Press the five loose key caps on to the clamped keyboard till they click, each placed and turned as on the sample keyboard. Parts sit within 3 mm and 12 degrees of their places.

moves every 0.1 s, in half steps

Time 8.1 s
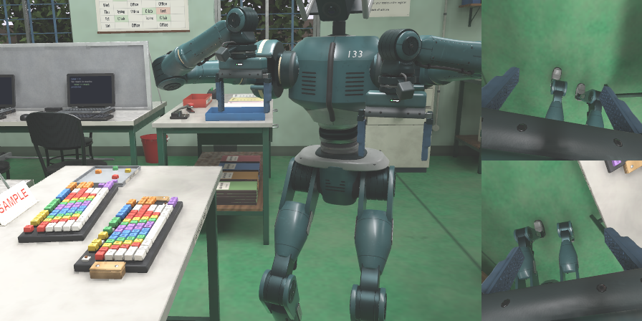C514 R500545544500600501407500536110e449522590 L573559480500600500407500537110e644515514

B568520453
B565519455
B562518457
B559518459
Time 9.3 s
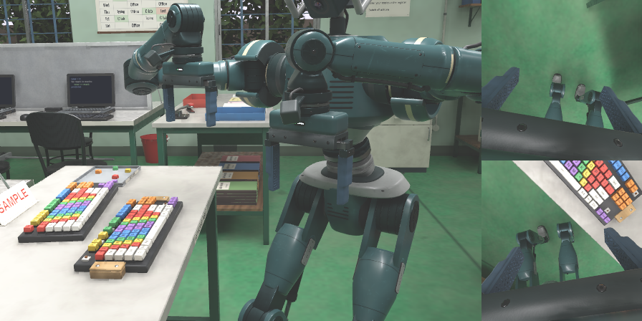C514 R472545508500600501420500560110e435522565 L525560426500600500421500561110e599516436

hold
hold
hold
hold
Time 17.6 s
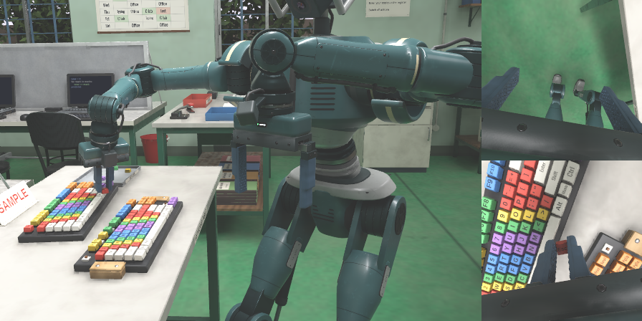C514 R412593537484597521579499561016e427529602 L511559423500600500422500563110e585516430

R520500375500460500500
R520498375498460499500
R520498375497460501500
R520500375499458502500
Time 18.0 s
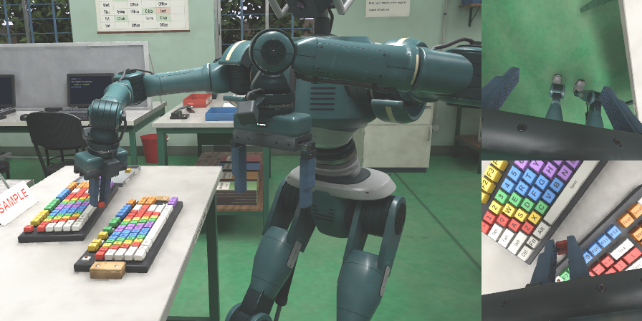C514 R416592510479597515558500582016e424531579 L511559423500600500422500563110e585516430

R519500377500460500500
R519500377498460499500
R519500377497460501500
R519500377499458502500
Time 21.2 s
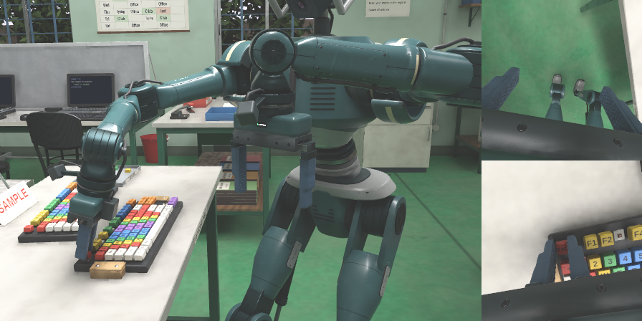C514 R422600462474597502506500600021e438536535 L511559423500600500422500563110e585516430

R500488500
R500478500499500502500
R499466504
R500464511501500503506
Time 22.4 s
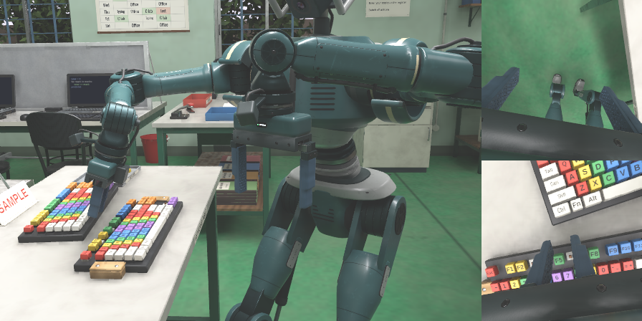C514 R418592500468595501506501600025e424531573 L511559423500600500422500563110e585516430

R486502632501502503500
R486502632502502505500
R486502632502500505500
R484500631
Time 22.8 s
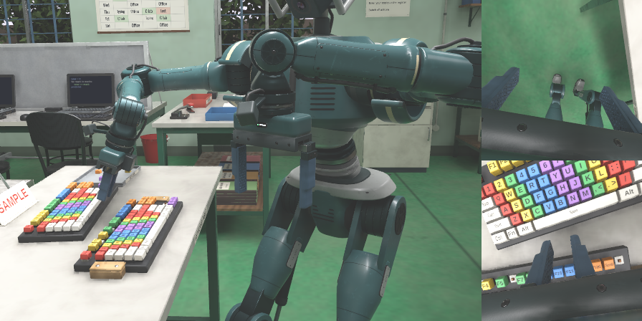C514 R416592528465594502506501600025e427529600 L511559423500600500422500563110e585516430

R485500629501500503500
R487500630502500505500
R486500632502500505500
R487500630500500504500
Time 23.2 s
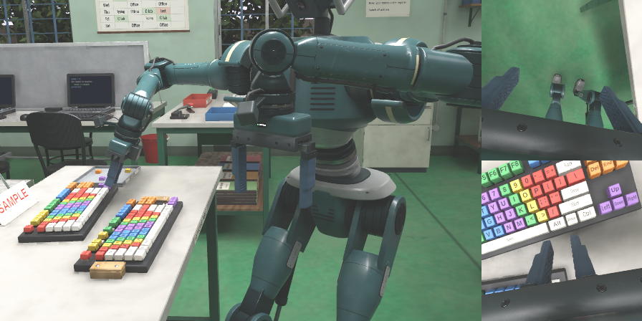C514 R413592552463593502506500600025e440525627 L511559423500600500422500563110e585516430

R485502629e600478603
R487502630501502503500e606482588
R485500629501502503500e610480576
R487500630500500504500
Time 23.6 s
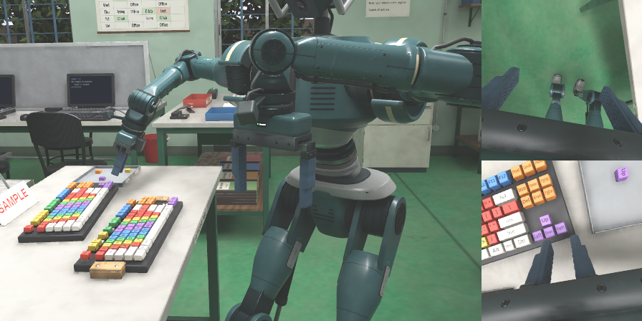C514 R410592582460592502506500600025e462520646 L511559423500600500422500563110e585515430

R486500632
R487500630501500503500e593476531
R485498629e585480524
R486502625e569482516
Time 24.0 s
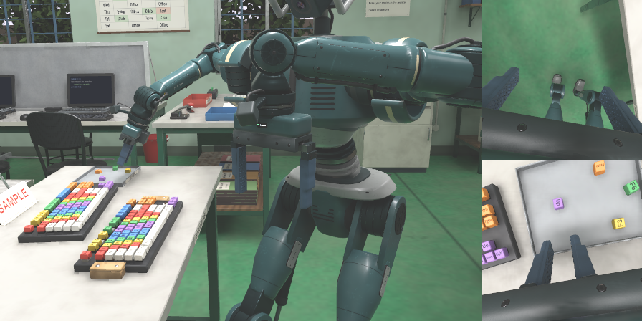C514 R407592610459591502506501600025e483514654 L511559423500600500422500563110e585516430

R488512609502500501500
R492522587
R494526555
R497524529
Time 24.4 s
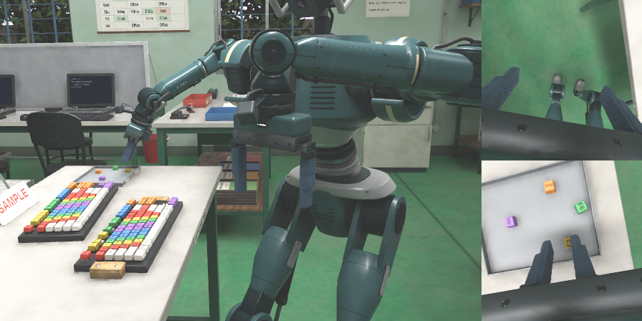C514 R405596629458591502506500600025e489512655 L511559423500600500422500563110e585515430

R498516510
hold
hold
hold
R501510498
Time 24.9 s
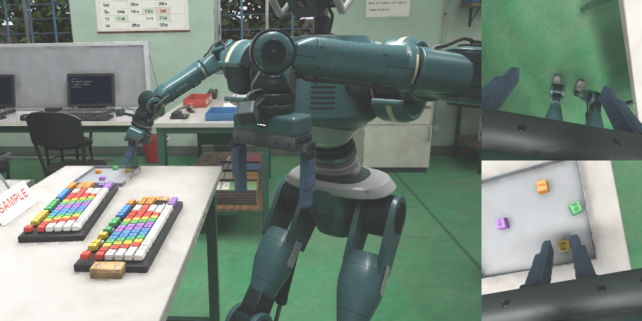C514 R405598630458591503506500600025e488513655 L511559423500600500422500563110e585515430

R503522499e497514501
R501526498
R500522500
R500514500
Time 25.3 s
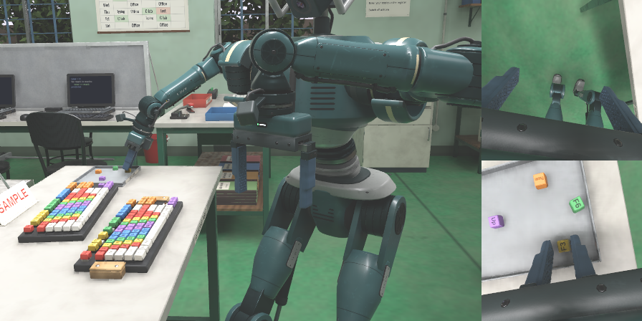C514 R405603630458591503506500600025e487515655 L511559423500600500422500563110e585515430

R502506501499502502486
R500500500
R500500500500500500500
hold
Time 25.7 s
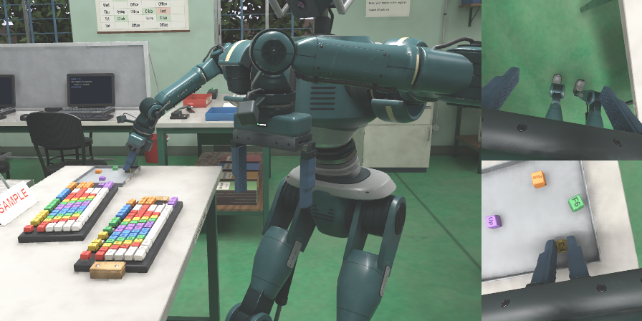C514 R405603630458590503507500600015e487516655 L511559423500600500422500563110e585515430

R500498500
R500486500
R500472500
R500456494500502500500
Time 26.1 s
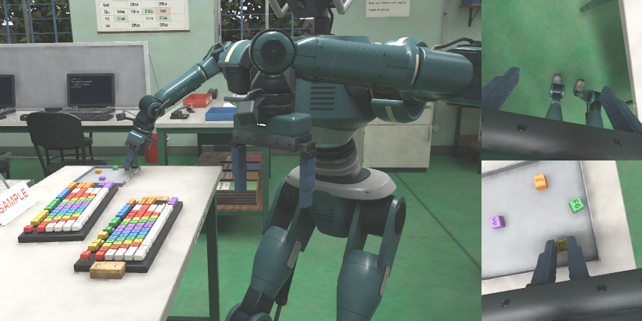C514 R405600630458591503506500600015e488514655 L511559423500600500422500563110e585515430

R503448482500506500500e515488501
R507460453500514500500e498500499
R509480426500522500500e470510495
R512494395500530500500e438518489
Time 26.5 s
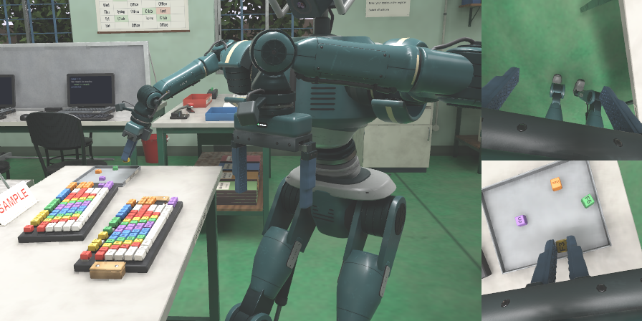C514 R406593621458591507516500599015e487513655 L512559423500600500422500563110e585516430

R515498377500536500500e411530481
R517500367500540500500e383536464
R517500365498542499500e368536443
R518500363498542499500
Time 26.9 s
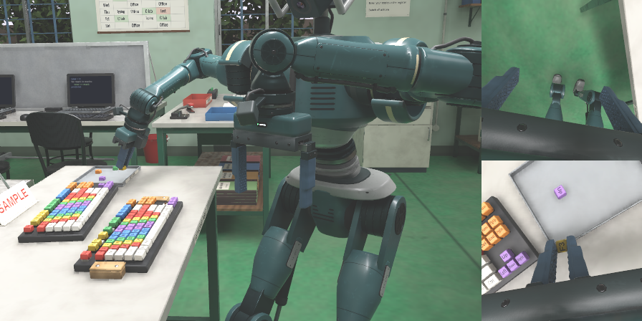C514 R410592594462591518542500591015e464520647 L511559423500600500422500563110e585516430

R520500364500542500500
R519500368500542500500
R517500367498540499500
R518500363498540499500
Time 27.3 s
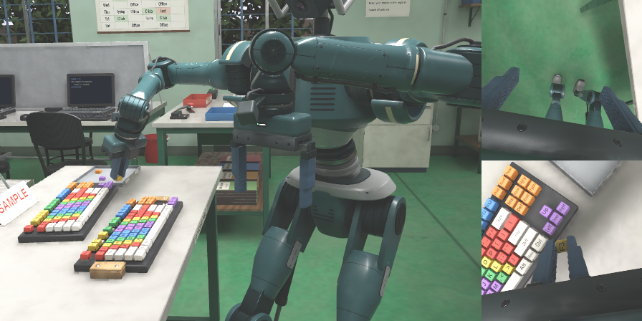C514 R413592566469591529568500574015e437526623 L511559423500600500422500563110e585516430

R520500364498540499500e426512347
R520500364498540499500e445508348
R518498363498540499500
R520500364500540500500
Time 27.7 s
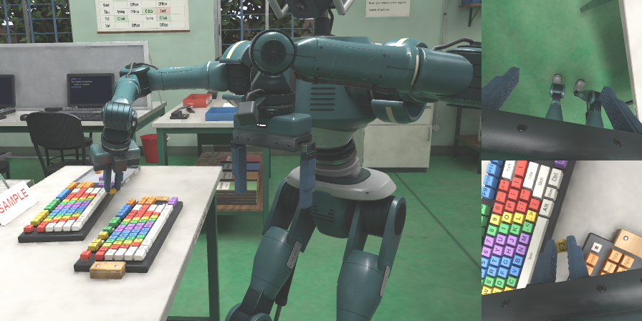C514 R417592537479591536586500551015e424528591 L511560423500600500422500563110e585516430

R520500364500540500500
R521502367498540499500e510498356
R519500366498540499500e524490359
R517498365497540501500
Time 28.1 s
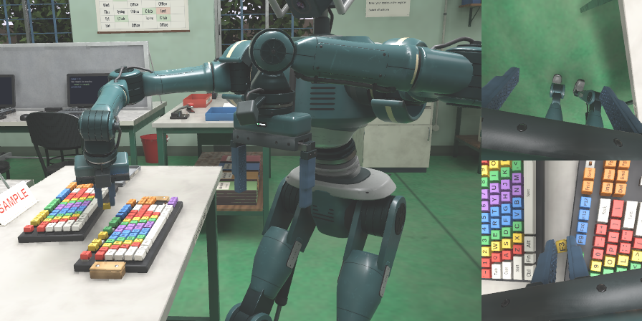C514 R421592509491590542597499523015e426529559 L511559423500600500422500563110e585515430

R515502371497538501500
R513506387497532501500
R510510412499526502500
R507514443500516500500
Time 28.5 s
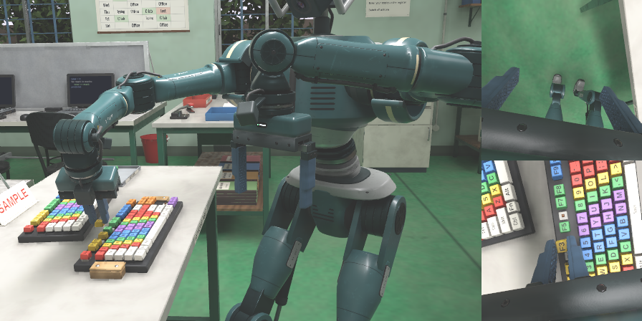C514 R424593485501590543600500498015e439531534 L511559423500600500422500563110e585515430

R503514471498508499500
R500510489
hold
hold
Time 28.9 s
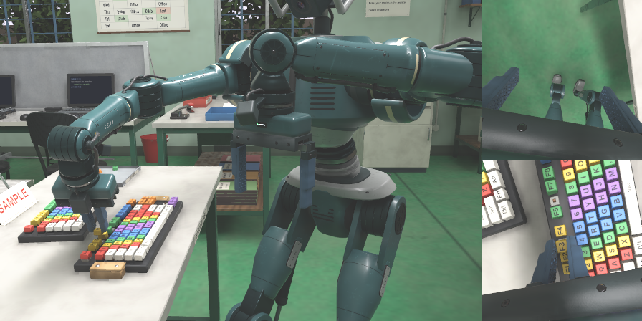C514 R425595481503591542600500494015e442532529 L511559423500600500422500563110e585515430

hold
R499508504
R498514506502502501500
R499518504
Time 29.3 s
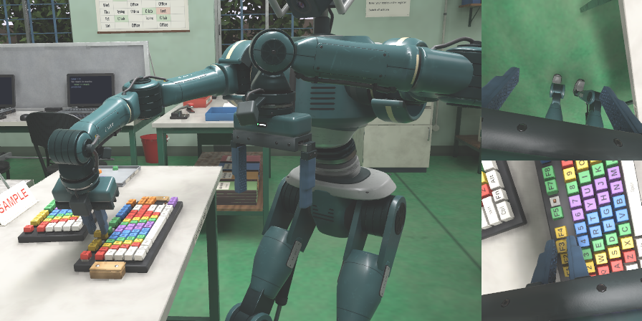C514 R425597482503590542600500493015e442533530 L511559423500600500422500563110e585515430

R499518502500500500500
R502518501
R500516500
R500512500
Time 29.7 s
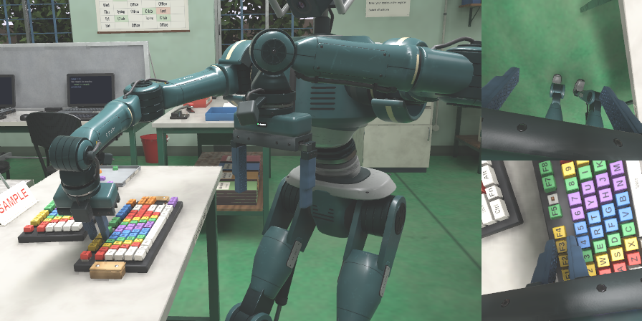C514 R425599481503591542600500494015e443535529 L511559423500600500422500563110e585515430

R497512501
hold
hold
R497506501
R499500502
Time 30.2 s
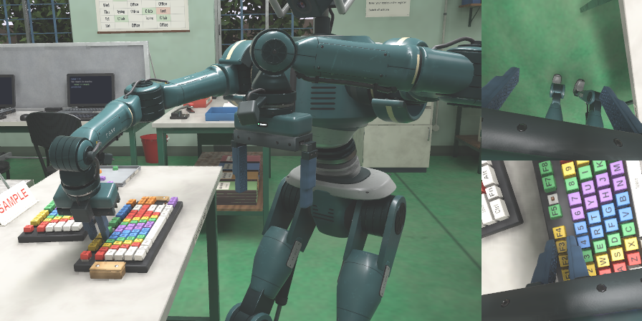C514 R425599481503591542600500494015e443535529 L512559423500600500422500563110e585515430

hold
hold
hold
hold
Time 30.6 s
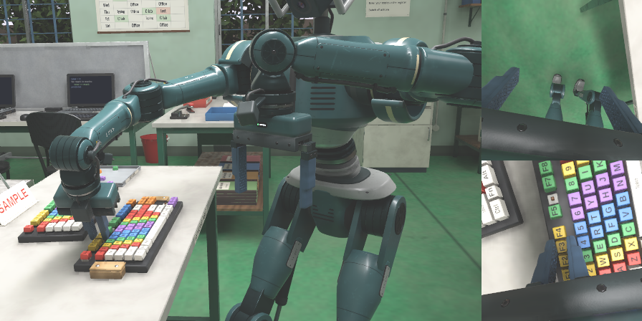C514 R425599481503591542600500494015e442535530 L511559423500600500422500563110e585515430

R497498501500500500515
R497496501500500500504
R500488500
R503478499
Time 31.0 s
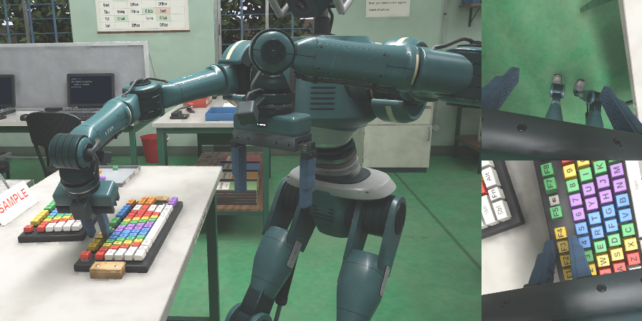C514 R425598482503591542600500494019e442534530 L511559423500600500422500563110e585515430

R499468502497502501500
R496468509496506500506
R490478531496518500500
R484492554498534499500
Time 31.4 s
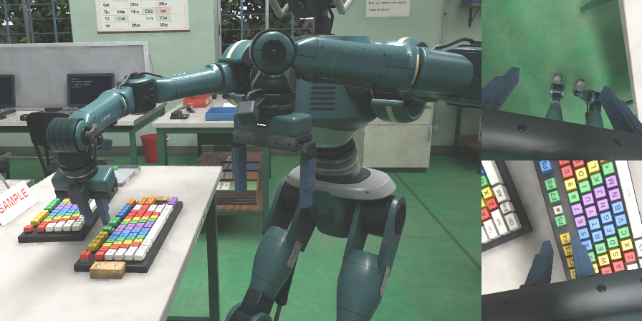C514 R424592486506592539599500485025e438531535 L511559423500600500422500563110e585515430

R475500582498550499500
R469500604496564500500
R464500617495572502500
R462500620497576501500
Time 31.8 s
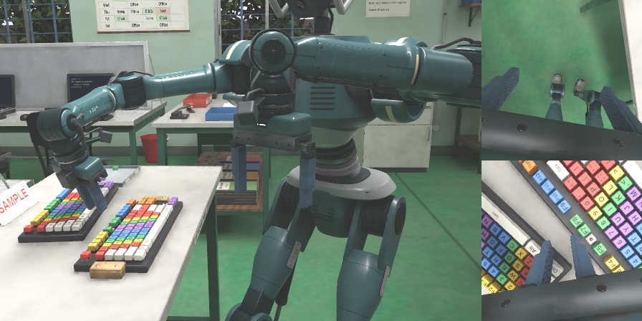C514 R417592508521593530581500441025e427532559 L511559423500600500422500563110e585515430

R463502623497576501500
R464500621497576501500
R463500623499576502500
R462500622499576504500
